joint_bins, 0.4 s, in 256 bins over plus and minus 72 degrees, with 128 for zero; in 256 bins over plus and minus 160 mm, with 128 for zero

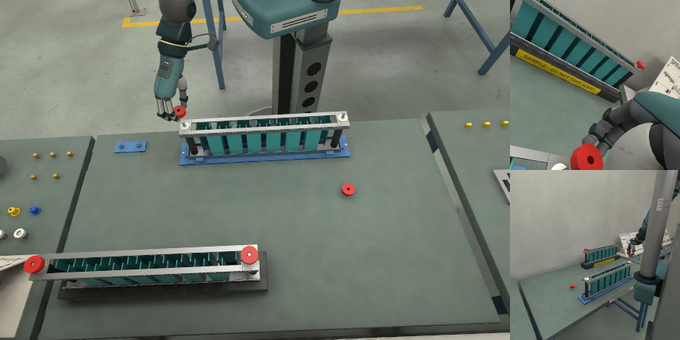R joints -41 24 124 -6 -1, 432 342 205, 1 0 -100, 75 66 0, 27, tips 15 26 124, 24 69 125, 6 67 125. Torso joints 736. Base. Camera 420 900 773, -16 -48 -86, -93 38 -4

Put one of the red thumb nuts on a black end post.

128 130 128 126 127 32 128 128 128 128 128 128 128 128 128 128 128 128 128
